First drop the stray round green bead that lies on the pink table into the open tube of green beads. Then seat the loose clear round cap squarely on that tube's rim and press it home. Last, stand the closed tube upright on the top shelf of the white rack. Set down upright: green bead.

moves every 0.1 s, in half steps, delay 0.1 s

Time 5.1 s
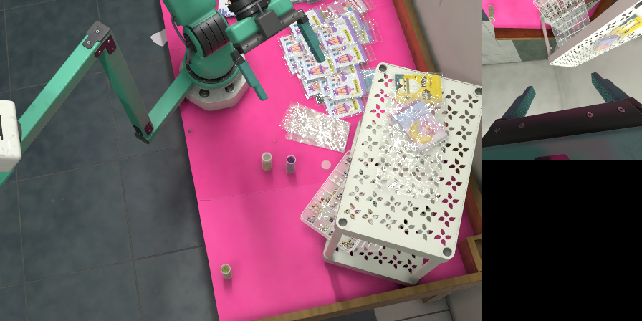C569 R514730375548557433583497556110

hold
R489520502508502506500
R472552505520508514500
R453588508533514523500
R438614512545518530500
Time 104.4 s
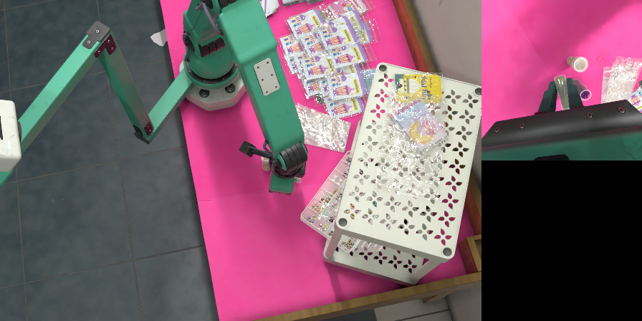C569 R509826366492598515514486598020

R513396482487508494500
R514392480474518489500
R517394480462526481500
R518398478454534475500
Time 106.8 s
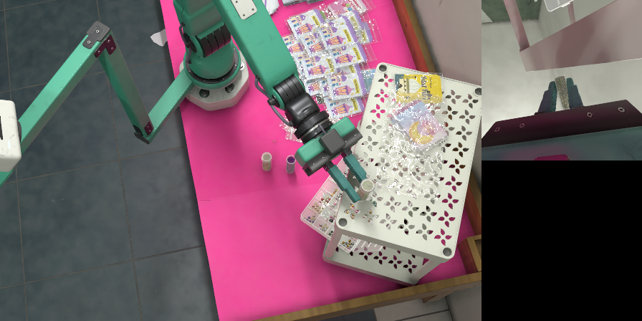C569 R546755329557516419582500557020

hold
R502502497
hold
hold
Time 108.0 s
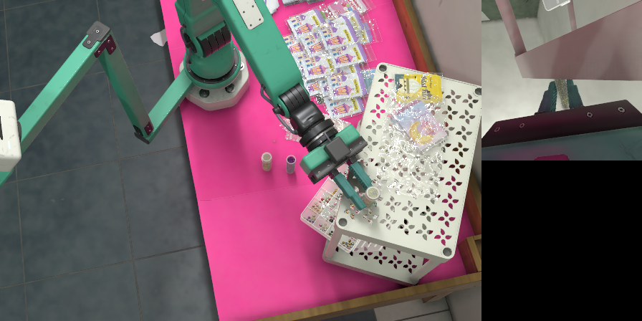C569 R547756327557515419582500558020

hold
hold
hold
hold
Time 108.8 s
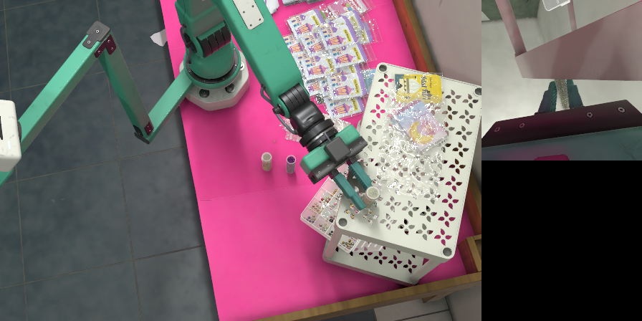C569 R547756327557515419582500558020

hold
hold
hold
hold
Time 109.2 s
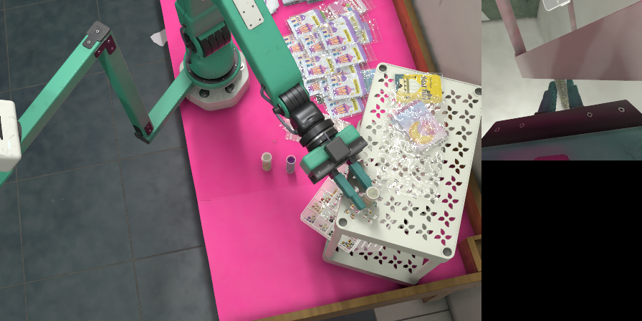C569 R547756327557515419582500558020

hold
hold
hold
hold
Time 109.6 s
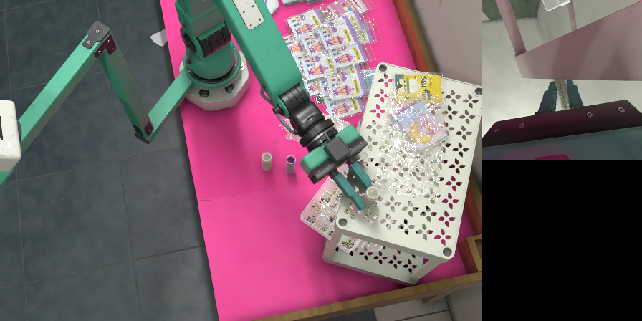C569 R547756327557515419582500558020

hold
hold
hold
hold
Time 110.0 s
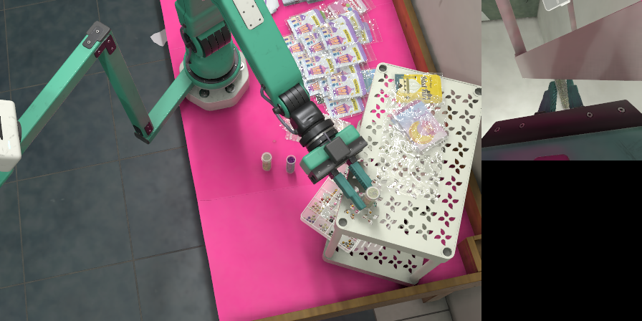C569 R547756327557515419582500558020

hold
hold
hold
hold
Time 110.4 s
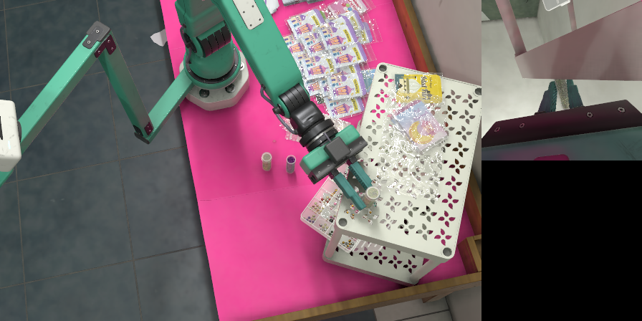C569 R547756327557515419582500558020

hold
hold
hold
hold
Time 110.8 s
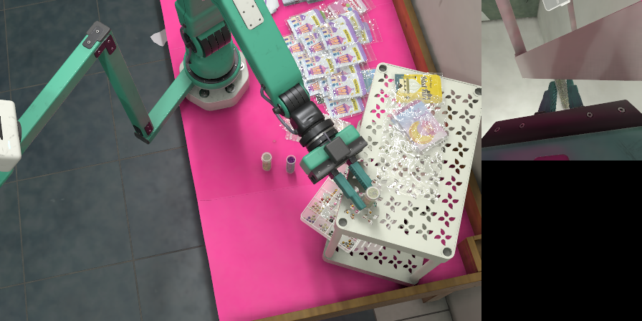C569 R547756327557515419582500558020

hold
hold
hold
hold
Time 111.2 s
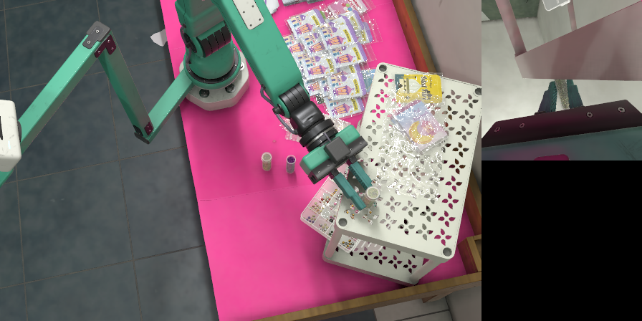C569 R547756327557515419582500558020

hold
hold
hold
hold
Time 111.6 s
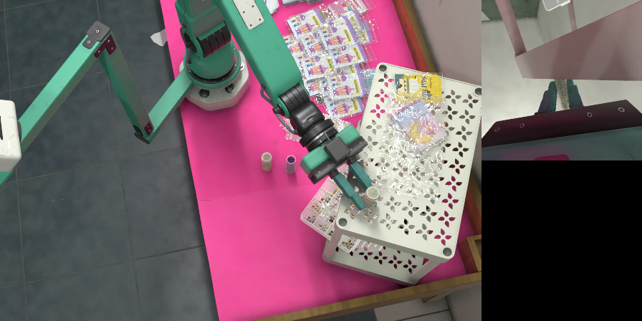C569 R547756327557515419582500558020

hold
hold
hold
hold
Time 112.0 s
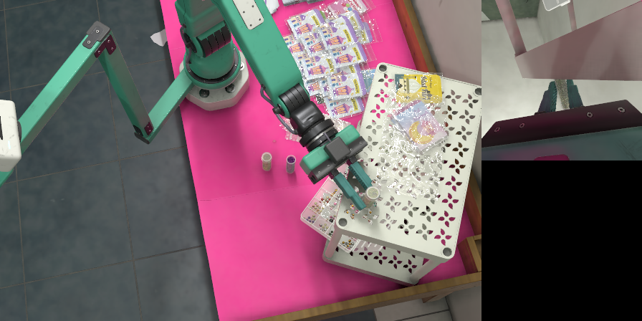C569 R547756327557515419582500558020

hold
hold
hold
hold
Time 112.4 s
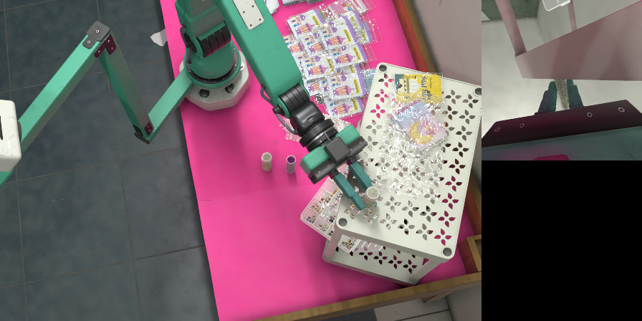C569 R547756327557515419582500558020

hold
hold
hold
hold
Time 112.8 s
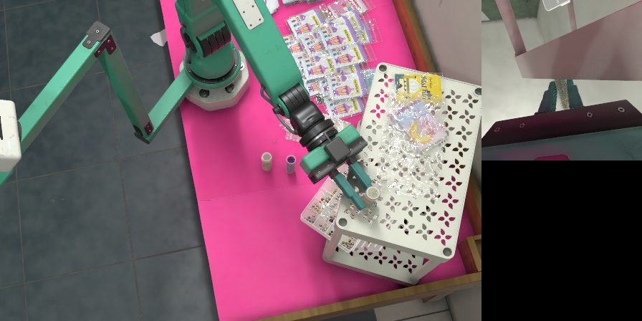C569 R547756327557515419582500558020

hold
hold
hold
hold
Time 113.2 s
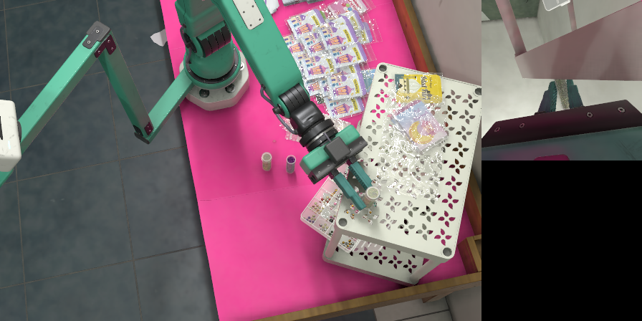C569 R547756327557515419582500558020

hold
hold
hold
hold
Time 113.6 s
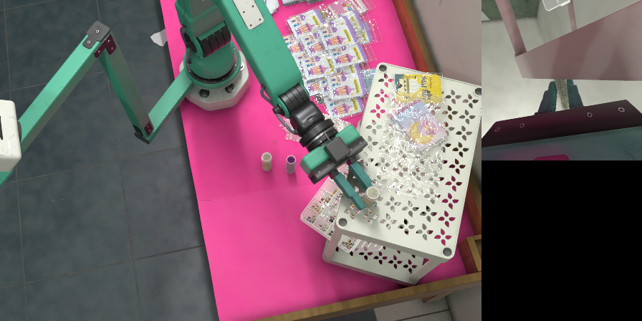C569 R547756327557515419582500558020

hold
hold
hold
hold
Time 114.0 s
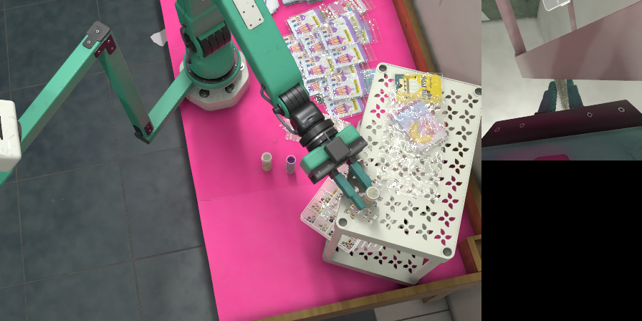C569 R547756327557515419582500558020

hold
hold
hold
hold
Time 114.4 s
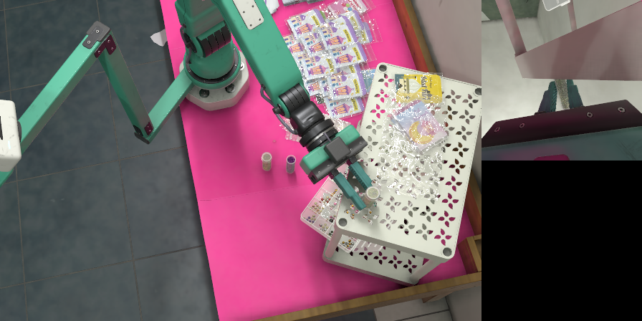C569 R547756327557515419582500558020

R500508500
R500514500
R500518500
R500516500
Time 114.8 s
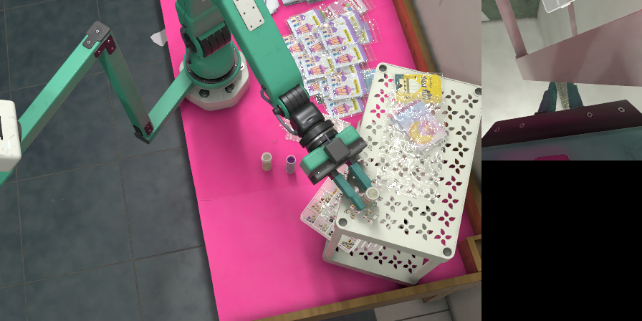C569 R547757327557515419582500558020

R500514500
R500510500
hold
hold
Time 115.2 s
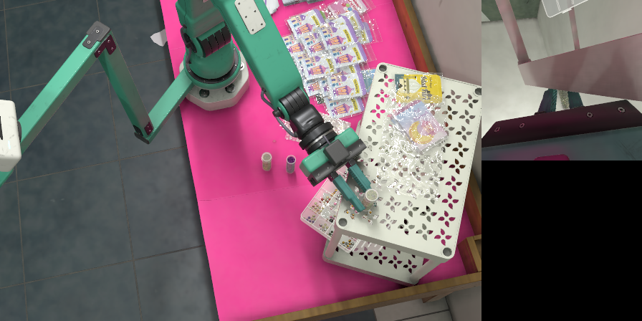C569 R547759327557515419582500558020

hold
hold
hold
hold
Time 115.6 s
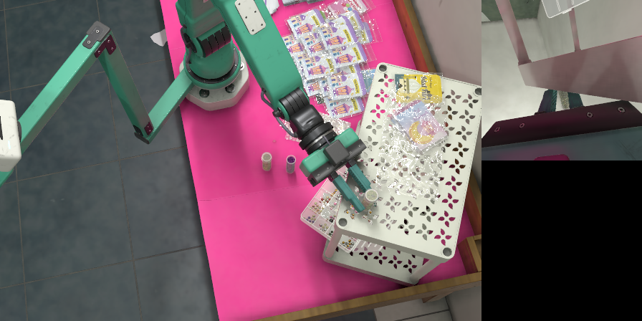C569 R547759327557515419582500558020

hold
hold
hold
hold
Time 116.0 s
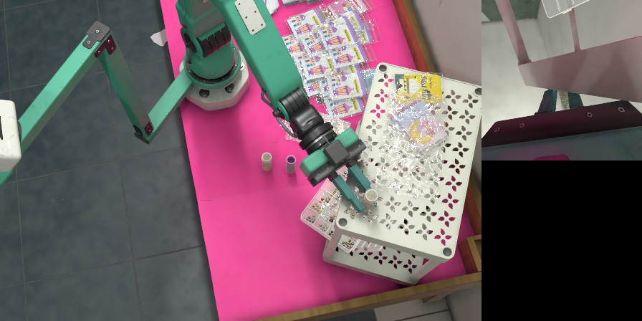C569 R547759327557515419582500558020

hold
hold
hold
hold
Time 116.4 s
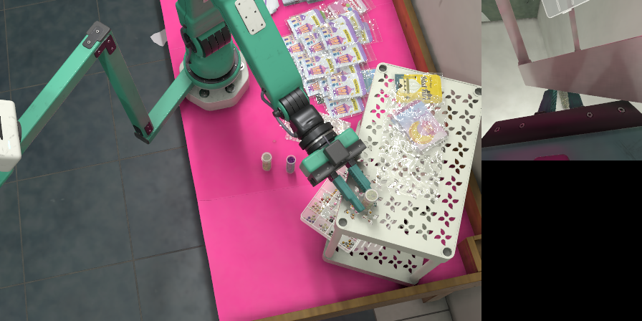C569 R547759327557515419582500558020

R500500500500500500514
R500500500500500500504
hold
hold
